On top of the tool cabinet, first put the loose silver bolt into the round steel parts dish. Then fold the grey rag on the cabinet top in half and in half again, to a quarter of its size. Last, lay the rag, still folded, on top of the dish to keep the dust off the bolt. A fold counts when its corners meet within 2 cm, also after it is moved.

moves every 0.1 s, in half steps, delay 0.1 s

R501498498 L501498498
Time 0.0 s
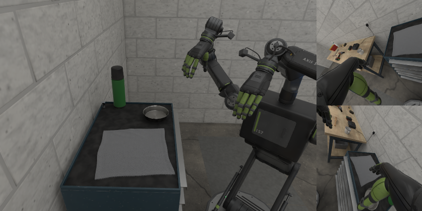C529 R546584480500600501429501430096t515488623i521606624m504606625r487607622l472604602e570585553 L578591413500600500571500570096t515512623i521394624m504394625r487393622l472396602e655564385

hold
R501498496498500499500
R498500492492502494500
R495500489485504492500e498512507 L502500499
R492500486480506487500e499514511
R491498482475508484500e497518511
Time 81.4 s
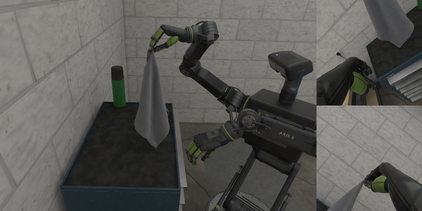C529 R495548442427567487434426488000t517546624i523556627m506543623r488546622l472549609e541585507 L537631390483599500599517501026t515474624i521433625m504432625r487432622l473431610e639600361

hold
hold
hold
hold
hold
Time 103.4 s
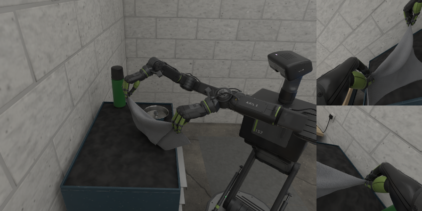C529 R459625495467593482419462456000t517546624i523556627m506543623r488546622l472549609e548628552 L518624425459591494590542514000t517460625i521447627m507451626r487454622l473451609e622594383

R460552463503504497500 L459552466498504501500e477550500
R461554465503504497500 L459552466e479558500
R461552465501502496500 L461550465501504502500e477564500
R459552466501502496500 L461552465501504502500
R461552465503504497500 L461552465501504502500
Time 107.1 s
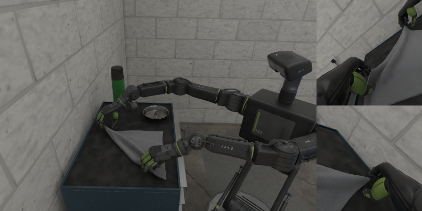C529 R434658474475596488413473459029t515525624i521569625m504569625r488569622l473571610e533623529 L493656404459591496590542509029t515475624i521432625m504431625r487431622l473429609e610624388

R575442499501510496500 L519448486500504494500
R597474491502514493500 L523482491501504489500
R604490487502516491500 L521500494499504490500
R604494485502516491500 L519502495499504490500
R606494484502514491500 L520502496501504489500
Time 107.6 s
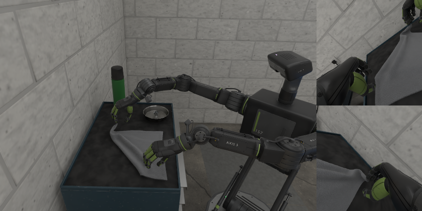C529 R456648473479597492408477469031t515524624i521570625m504570625r488570622l473571610e539623540 L497649401465594497593535506030t515475624i521431625m504430625r487430622l473428609e612620386

R608494486502514491500 L522500496501504489500
R608498486501516489500 L523502493499504490500
R606502486503518489500 L523504493499504488500
R604510487503520489500 L525508493501506487500e501494498
R602516487502520487500 L527510492500506485500
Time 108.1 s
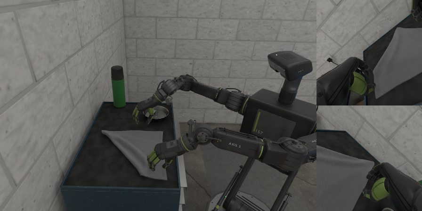C529 R484648470485599496403484483031t515524624i521570625m504570625r488570622l473571610e543625546 L503650400475597499597525502030t515475624i521431625m504430625r487430622l473428609e613619384

R601520488502520487500 L526510490500504485500
R596520487502520487500 L525508493501504487500
R583516491503516489500 L523508493501504487500
R566512492504514491500e492482488 L520506496501504489500
R540508495e495486489 L512502499500504494500
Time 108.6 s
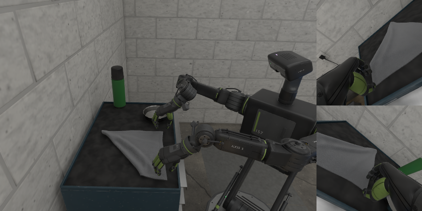C529 R508653468493600499400493500031t515524624i521570625m504570625r488570622l473571610e541624544 L509653397488599500599512498030t515475624i521431625m504430625r487430622l473428609e614618383

hold
R506500500 L504498501
hold
hold
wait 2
R487510499 L496510501
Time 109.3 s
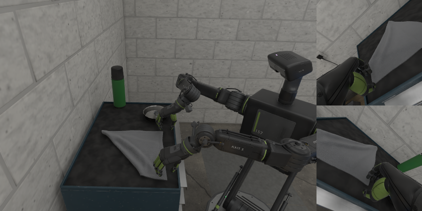C529 R512654467495600500400495502031t515524624i521570625m504570625r488570622l473571610e541622542 L510654397489599500599511497030t515475624i521431625m504430625r487430622l473428609e614619383

R473524499 L487520504499498498500
R467532501501502502500 L483528505499498496500
R469528501 L485524504499500496500
R484516501 L494514502499500498500
hold
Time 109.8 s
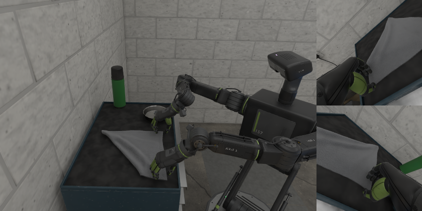C529 R505660467495600500400495503031t515524624i521570625m504570625r488570622l473571610e540624542 L506659398492600500600508497030t515475624i521431625m504430625r487430622l473428609e610622390

R504496499 L506498498
hold
hold
R502500501 L502500501
R502502501 L504502501
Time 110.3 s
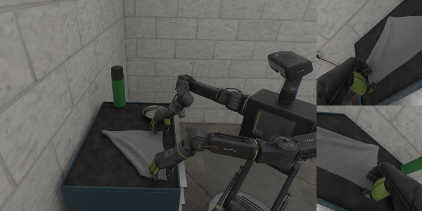C529 R504661467494600500400494503031t515524624i521570625m504570625r488570622l473571610e540624542 L506660398492600500600508498030t515475624i521431625m504430625r487430622l473428609e609622391

R504504501 L504502501
R504504499 L504504499
R502502499 L504504501
R502502499 L504504501
R502504499 L504502499
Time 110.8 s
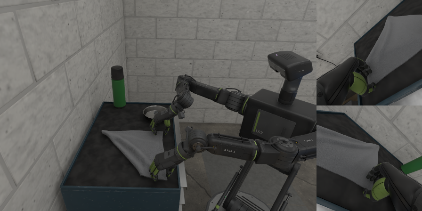C529 R504662467494600500400494503031t515524624i521570625m504570625r488570622l473571610e541624543 L506662398492600500600508498030t515475624i521431625m504430625r487430622l473428609e609623391

R502504499 L504502499t500501500
L502504501
hold
Lt500502501
hold
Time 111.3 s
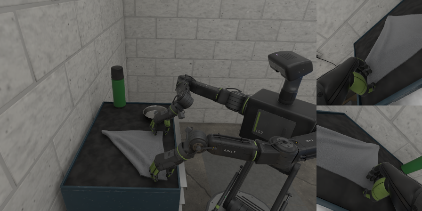C529 R504662467494600500400494503031t515524624i521569625m504569625r488570622l473571610e540624543 L506662398492600500600508498030t515475624i521431625m504430625r487430622l473428609e609623391

hold
Rt500504500i500495500m500495500r500495500l500496500 Lt500497500i500504500m500505500r500505500l500505500
L502504499t500496500
Ri500495500m500495500r500495500l500495500 Li500504500m500505500r500506500l500505500
R502504501t500504500i500495500m500495500r500495500l500494500 Lt500496500i500505500m500505500r500506500l500505500
Rt500504500i500495500r500495500l500494500 Lt500497500m500505500r500506500l500505500
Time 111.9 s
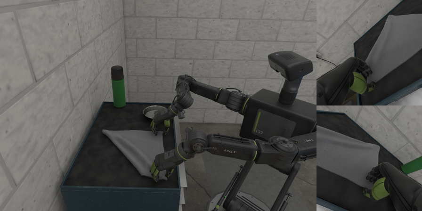C529 R504662467494600500400494503024t515526624i521565625m504565625r488565622l473567610e540624543 L506662398492600500600508498022t515472624i521434625m504435625r487435622l472433609e609623391

Rt500504500i500494500m500495500r500495500l500494499 Lt500501500i500505500m500505500r500506500l500505500
Rt500505500i500494500m500495500r500495500l500494499 Li500505500m500505500r500506500l500505500
Rt500505500i500494500r500495500l500494500 Li500505500m500505500r500506500l500505500
Rt500505500i500494499m500495500r500495500 Li500505500m500505500r500506500l500505500
Rt500505500i500493499m500495500r500495500l500495500 Li500506500m500505500r500506500l500505500
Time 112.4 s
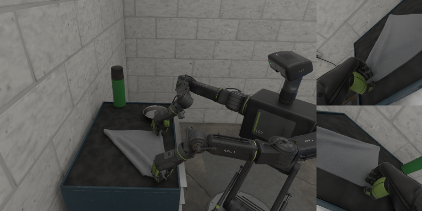C529 R504662467494600500400494503011t515532624i521558626m504558625r488557622l472557609e541624543 L506662398492600500600508498014t515471624i521441626m504442625r487445622l472441609e609623391

Rt500506499m500495500r500495500l500494500 Li500506500m500505500r500506500l500505500
R504502501t500507499i500498499m500495500r500494500l500495500 Li500506500m500505500l500505500
Rt500503499i500499499m500495500r500494500l500496500 Li500507499m500505500l501505500
R504504499m500495500 Li500506498m500505500
Rt501504499i500497499m500499499r500499500 Lt501487497i499508497m500503498
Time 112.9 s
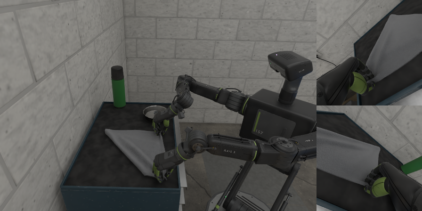C529 R504662467494600500400494503006t514534625i521557626m504552626r487549622l472550609e541624543 L505662398492600500600508498007t515471624i521449626m504450625r487452622l472449609e609623391

R504504501t502518495i499491497m500497498l501500500 Lt503473491i499512494m500505496l500501500
Rt504530488i499485494m501494496 Lt505463485i498516492m501508495
Rt505537482i498480491m501491495
Li500518491
Lt504466484m499509495
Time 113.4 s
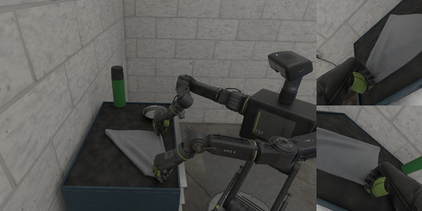C529 R504662467494600500400494503000t515538624i524555626m504552625r487548622l473549609e540624543 L506662398492600500600508498000t515467624i520452625m506452624r487453622l472451609e609623391

Ri491485493r500499500 Lt504465484i497520490m498510495
hold
Ri494483492m501489495
Ri501479491 Lm497511495
hold
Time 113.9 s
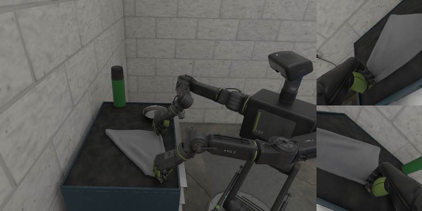C529 R504662467494600500400494503000t513541623i518556626m503552625r487547622l473549609e540624543 L506662398492600500600508498000t516466624i522452625m508452625r487453622l472451609e609623391

Rt505531484
hold
hold
R508466500500500500500 L509466502501500502500
R513426501501500502500m503489495 L513428502
R516404499500498506500t504531484i497479490 L516404499500500506500t504465484
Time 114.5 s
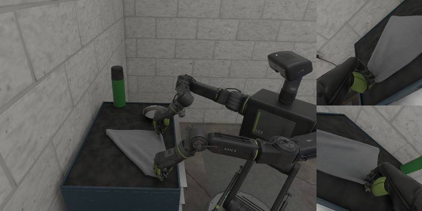C529 R504658467494600500400494503000t515542623i523555626m502551625r487547622l473549609e540624542 L506658398491600500600509498000t516466624i522452625m508452625r487453622l472451609e610622390

R519404501501498510500 L519402501501500510500
R519404501501498512500 L520404503501498512500
R516406499501500512500i498478490 L518408503499498513500e518448489
R516408499499498513500 L515408502499500513500e519444495
R517408501499498513500 L515408502501500512500e516448499
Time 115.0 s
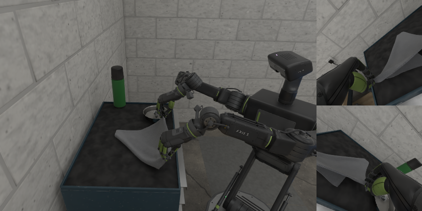C529 R508633467484599500401484502000t516542623i522556626m505552626r487547622l473549609e539618539 L509633399482598499598518499000t516466624i522451625m508452626r487453622l472451609e614610385

R517406501502498514500 L518408503501500512500
R517406501502500514500e504454484 L518406503499498513500
R517408501499500513500e512448492 L517408501499498513500e516454514
R517406501499498513500e520444496 L515406502501500512500e516452518
R517408501500498515500e522444496 L515408502501500512500
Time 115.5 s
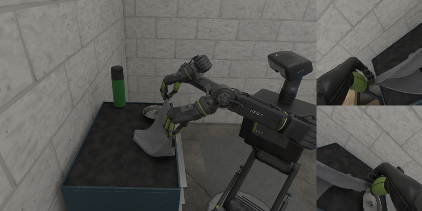C529 R511608468472596500404472501000t516542623i522556626m505552626r487547622l473549609e540606535 L512608399471596500596529500000t516466624i522451625m508452626r487453622l472451609e620597385

R516408499500498515500e523444493 L516408504501498512500
R516414499499498513500e521452492 L515414502499498513500
R515418500501498512500e520456490 L515416502499500513500
R513428502501500510500e518464491 L515428500501500510500
R513440501500500508500e514474492 L513440501500498508500
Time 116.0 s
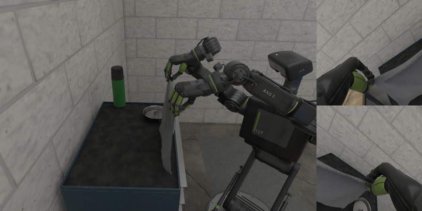C529 R514586468461592500408461499000t516542623i522556626m505552626r487547622l473549609e546592533 L515585400460592500592540500000t516466624i522451625m508452626r487453622l472451609e623587390

R508464500500500506500e507486496 L509464502
R504486501
L502498499
hold
hold
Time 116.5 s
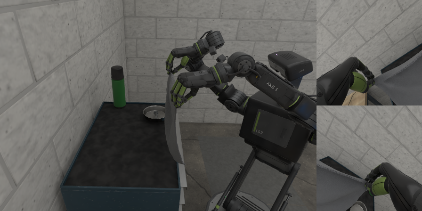C529 R515579469458591500409458499000t516542623i522556626m505552626r487547622l473549609e548588531 L516579400458591499591542501000t516466624i522451625m508452626r487453622l472451609e623585394

hold
hold
hold
hold
hold
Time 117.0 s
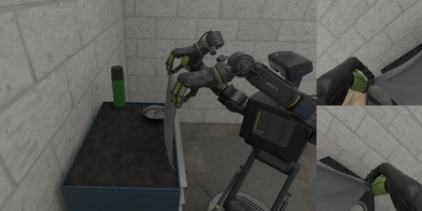C529 R515579469458591500409458499000t516542623i522556626m505552626r487547622l473549609e548588531 L516579400458591499591542501000t516466624i522451625m508452626r487453622l472451609e623585394

hold
hold
hold
hold
hold
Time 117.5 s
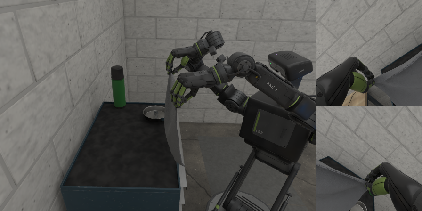C529 R515580469458591500409458499000t516542623i522556626m505552626r487547622l473549609e548588531 L516579400458591499591542501000t516466624i522451625m508452626r487453622l472451609e623585394

hold
hold
hold
hold
hold
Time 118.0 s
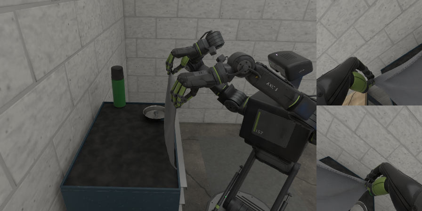C529 R515580469458591500409458499000t516542623i522556626m505552626r487547622l473549609e548588531 L516579400458591499591542501000t516466624i522451625m508452626r487453622l472451609e623585394

hold
hold
hold
hold
hold
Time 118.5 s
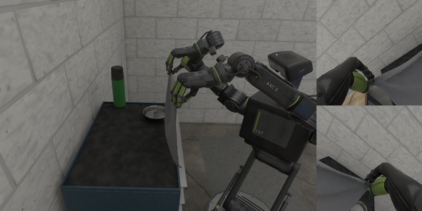C529 R515580469458591500409458499000t516542623i522556626m505552626r487547622l473549609e548588531 L516579400458591499591542501000t516466624i522451625m508452626r487453622l472451609e623585394

hold
hold
hold
hold
hold
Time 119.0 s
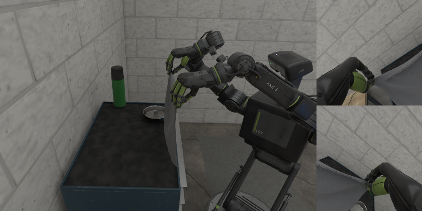C529 R515580469458591500409458499000t516542623i522556626m505552626r487547622l473549609e548588531 L516579400458591499591542501000t516466624i522451625m508452626r487453622l472451609e623585394

hold
hold
hold
hold
hold
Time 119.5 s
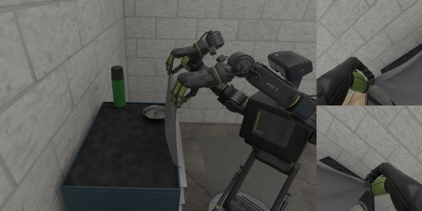C529 R515580469458591500409458499000t516542623i522556626m505552626r487547622l473549609e548588531 L516579400458591499591542501000t516466624i522451625m508452626r487453622l472451609e623585394

hold
hold
hold
hold
hold
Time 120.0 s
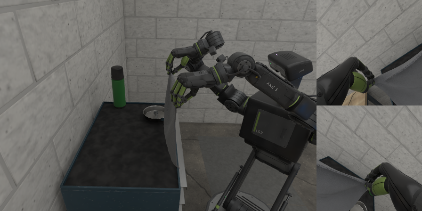C529 R515580469458591500409458499000t516542623i522556626m505552626r487547622l473549609e548588531 L516579400458591499591542501000t516466624i522451625m508452626r487453622l472451609e623585394

hold
hold
hold
hold
hold
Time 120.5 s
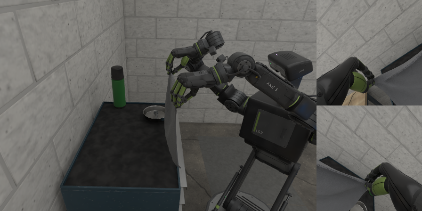C529 R515580469458591500409458499000t516542623i522556626m505552626r487547622l473549609e548588531 L516579400458591499591542501000t516466624i522451625m508452626r487453622l472451609e623585394

hold
hold
R523512502e508500512 L523508502501500502500
R544524502e517498524 L542524502e549488426
R544534502499498502500e513504525 L543538498501500502500e551490429
R525544501 L525546499501502504500
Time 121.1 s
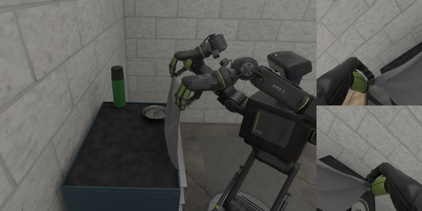C529 R520583469458591500409458499000t516542623i522556626m505552626r487547622l473549609e549587534 L520583401457590499590543501000t516466624i522451625m508452626r487453622l472451609e628584386

R492548502 L493550504500502508500
R459544501 L459546503501500512500
R440534501 L442536502500500515500
R434526500 L440526501501500518500
R439524499 L444526499500500523500
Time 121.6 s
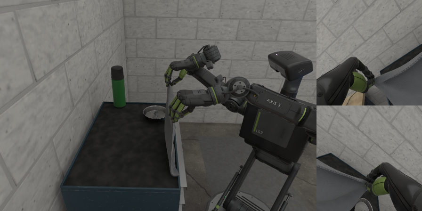C529 R512595469458591499409458499000t516542623i522556626m505552626r487547622l473549609e547595538 L512594401448586500586552501000t516466624i522451625m508451626r487453622l472451609e629588379

R446530499 L448532500500500523500
R448538500 L450540500500500523500
R450546500 L452546499500500523500
R454550501 L454552501500500521500t504465484e473538514
R456552500 L459554501501500518500e471542516
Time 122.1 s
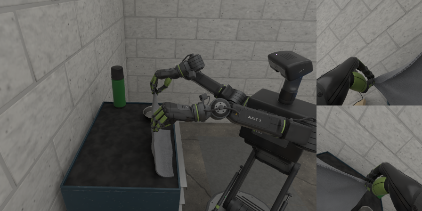C529 R496605469458591499409458498000t516542623i522556626m505552626r487547622l473549609e543603539 L497605401432574499574568501000t516465624i522451625m508451626r487453622l472451609e621598381

R459552501 L463554502501500518500
R463554500 L465554502501500518500
R465554500 L465554502501500516500
R468552499 L468550499500500515500
R473546499 L473546499499500513500
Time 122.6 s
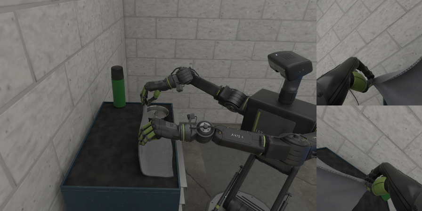C529 R485621469458591499409458498000t516542623i522556626m505552626r487547622l473549609e542612541 L485620401422563500563578501000t516465624i522450626m508451627r487453622l472451609e613614385

R477542500501502502500 L477542500499500513500
R484530501 L485532500
R494514500500500500500 L496516499499498504500
hold
L506496500
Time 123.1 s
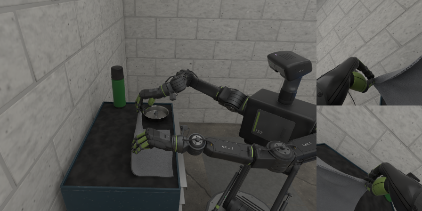C529 R479629469458591499409458499000t516542623i522556626m505552626r487547622l473549609e541615542 L480629401418557500557582501000t516465624i522450626m508451627r487453622l472451609e609629391

hold
hold
hold
hold
hold
R521504502501500496500 L522500504501502487500
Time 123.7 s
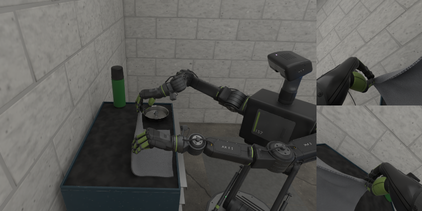C529 R480629469458591499409458499000t516542623i522556626m505552626r487547622l473549609e541615542 L480628401418557499557582501000t516465624i522450626m508451627r487453622l472451609e609629391

R538510504502500491500 L538510504501500473500
R545514504501500489500 L547518497498498465500
R545518504501500487500 L547522497498498463500e518432484
R541524505501500487500 L543526498500500463500e512458492
R538530502501500487500 L538532504500500463500e506482498
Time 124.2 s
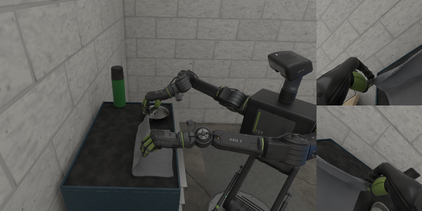C529 R489634470466594500406466499000t516542623i522556626m505552626r487547622l473549609e542617543 L489633401435576499576565501000t516465624i522450625m508451626r487453622l472451609e613615384

R537536500500500485500 L537534504500500465500e499504498
R537538500500502485500 L537534504500502465500e494514502
R533544499500500485500 L534540501500502465500e490522509
R529548500500500485500 L527546501501500466500
R525548501500500485500 L521548500499500469500
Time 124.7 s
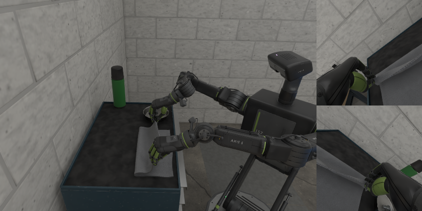C529 R498645470478598500402478499000t516542623i522556626m505552626r487547622l473549609e543619545 L499644401463593499593537501000t516465624i522451625m508451626r487453622l472451609e614615383

R521546500500500485500 L519544501501500473500
R518540499499500488500 L517538501500500477500
R516532499500500492500 L515532500498500480500
R510516499501500496500 L510520499501500487500
R504504501
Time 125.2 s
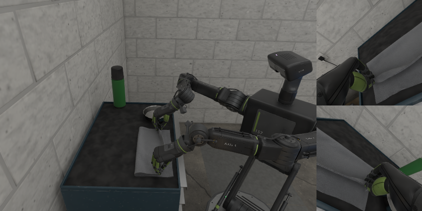C529 R503657470489599500401489499000t516542623i522556626m505552626r487547622l473549609e543623546 L503656402485599500599515501000t516465624i522451625m508451626r487453622l472451609e610619390

hold
hold
L504496501
hold
R506498500 L504498501
R510500499 L506500498
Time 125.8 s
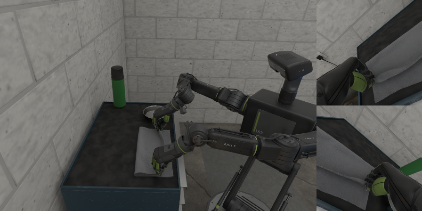C529 R503657470489599500401489499000t516542623i522556626m505552626r487547622l473549609e543623546 L503656402486599500599514501000t516465624i522451625m508451626r487453622l472451609e610619391

R515502500 L508504498
R516502499 L508504500
R515502500 L506502500
hold
L504498501
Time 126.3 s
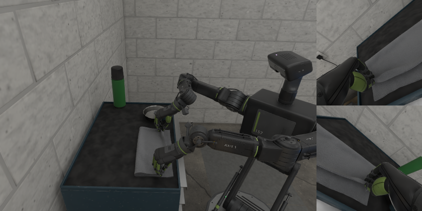C529 R506658470489599500401489499000t516542623i522556626m505552626r487547622l473549609e543623546 L504657401486599500599514501000t516465624i522451625m508451626r487453622l472451609e610620389

hold
hold
Lt503466485
Rt502521490i498486494m499495496r500505500l498505500 Lt502476490i498512495m496505496r500495500l499495500
Rt500501498i499500498m499507499r500512500l497513501 Lt500494497i499494500m497493498r500490500l500490501
Rt499486501i499510499m499514499r499520500l500517500 Lt499507500i500484500m498484499r500479502l500482500
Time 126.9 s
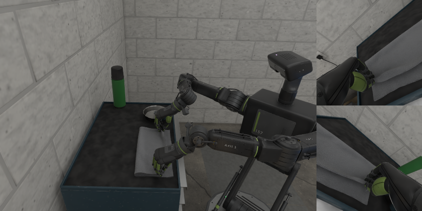C529 R506658470489599500401489499000t516542623i522556626m505552626r487548622l473550609e543623546 L504657401486599500599514501000t516465624i522450625m507451626r487452622l472450609e610620389

Rt499483502i499511499m500515500r500517501l501514500 Lt500510500i499483500m499487499r500485500l500486500
Rt499483502i499510500m500511500r500509500 Lt500512501i499485499m499487500r500490499l501494499
Rt500493500i500504500m500504500r501503499l501504499 Lt500505501i499494500m499494501l500495499
Rt500499500 Li500499500m500497501
Ri500499500m500499500 Lt500499500
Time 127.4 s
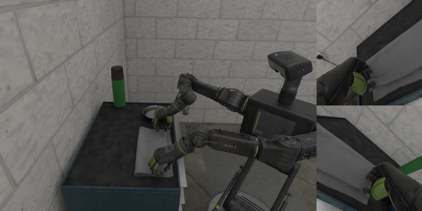C529 R506658470489599500401489499029t515525624i521568625m504568625r487567622l472568609e543623546 L504657401486599500599514501028t515475624i521431625m504432625r487432622l473433609e610620389

Rl500501500 Li500501500
Li500501500
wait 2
R502462499500492500500t500497500i500503500m500503500r500503500l500503500 L510462497
R500434500498484501500 L515430496
R499444504498474501500t500498500 L525438493
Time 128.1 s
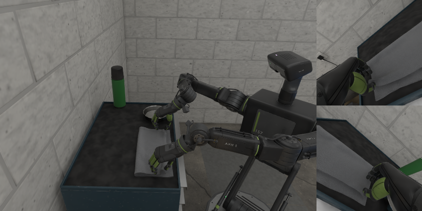C529 R506653470489599500401489495030t515525625i521569625m504569625r488569621l473571609e543623546 L505652401486599500599514501026t515474624i521433625m504432626r487432622l472430609e611619389

R498476507499468502500 L531470491498500501500
R495492505499464502500 L530486489e520482467
R495494504497464503500 L528488490e519482472
R495494504496464501500 L530486489
R495494505498464501500 L530486489501500502500
